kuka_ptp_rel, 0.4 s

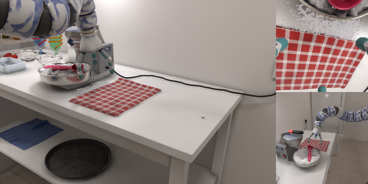R joints -7 1 24 31 46 -34 48, 619 -190 105, 24 1 -97, 94 -27 23, 125, tips 0 -71 146, 61 35 146, -61 35 146. Torso joints 833. Camera -137 -893 406, 78 51 -36, 56 -83 3

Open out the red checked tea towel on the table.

PTP_REL {A1 -0.58, A2 1.18, A3 1.45, A4 -2.43, A5 4.20, A6 -0.01, A7 3.74}
GRIP(125.6)
